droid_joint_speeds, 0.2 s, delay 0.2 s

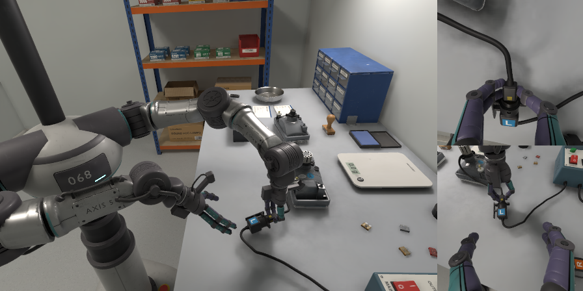R joints 98 -2 88 76 -95 -45 106, 385 171 131, 32 65 -69, 92 -40 4, 80, tips 0 -46 96, 8 45 97, -8 45 97. L joints 108 41 50 59 120 76 -19, 423 305 42, -2 -5 -100, 88 -47 0, 11, tips 0 11 95, 8 -11 97, -8 -11 96. Torso joints 232. Camera 659 -64 528, -64 55 -54, 68 73 -5

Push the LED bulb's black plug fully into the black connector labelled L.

[0.00, 0.00, 0.00, 0.00, 0.00, 0.00, 0.00, 0.04, 0.000, 0.000, 0.000, 0.000, 0.000, 0.000, 0.000, 0.000, 0.000, 0.08, 0.09, -0.11, 0.33, -0.04, -0.18, 0.72, 1.00, 0.000, 0.000, 0.000, 0.000, 0.000, 0.000, 0.000, 0.000, 0.000, 0.000]
